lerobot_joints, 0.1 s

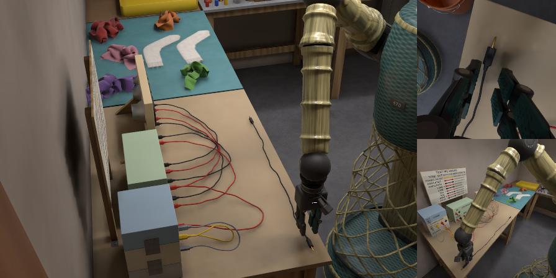R joints 130 -9 28 101 -30 -34 -15, 690 84 60, 1 0 -100, 91 -42 1, 26. Torso joints 621. Base. Camera 1555 804 1193, -47 -66 -59, -80 60 -3
{"j1.pos": 129.8, "j2.pos": -8.6, "j3.pos": 27.7, "j4.pos": 100.8, "j5.pos": -29.9, "j6.pos": -33.6, "j7.pos": -15.0, "grip.pos": 23, "t1.pos": 621.1, "forward.pos": 0.0, "left.pos": 0.0, "turn_left.pos": 0.0}

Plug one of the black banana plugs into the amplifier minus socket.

{"j1.pos": 128.5, "j2.pos": -9.5, "j3.pos": 26.9, "j4.pos": 100.7, "j5.pos": -30.1, "j6.pos": -32.2, "j7.pos": -14.6, "grip.pos": 20, "t1.pos": 621.1, "forward.pos": 0.0, "left.pos": 0.0, "turn_left.pos": 0.0}
